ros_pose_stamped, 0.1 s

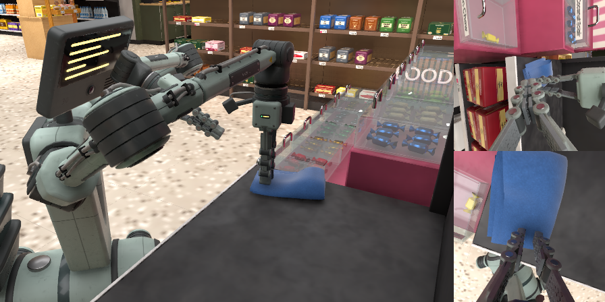R 488 -263 983, -2 -2 -100, -53 -85 3, 16. L 405 -145 1042, 74 -39 -54, 48 -25 84, 0. Camera 243 -920 1350, 21 89 -41, 97 -24 -1
right_pose: {position: {x: 0.4878, y: -0.2626, z: 0.9830}, orientation: {x: 0.961, y: -0.274, z: -0.006, w: 0.015}}
right_gripper: {position: 0.0156}
left_pose: {position: {x: 0.4051, y: -0.1454, z: 1.0418}, orientation: {x: 0.753, y: 0.453, z: 0.246, w: 0.409}}
left_gripper: {position: 0.0000}

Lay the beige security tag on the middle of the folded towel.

right_pose: {position: {x: 0.4870, y: -0.2670, z: 0.9810}, orientation: {x: 0.958, y: -0.287, z: -0.006, w: 0.015}}
left_pose: {position: {x: 0.4053, y: -0.1457, z: 1.0416}, orientation: {x: 0.753, y: 0.453, z: 0.246, w: 0.409}}
left_gripper: {position: 0.0001}
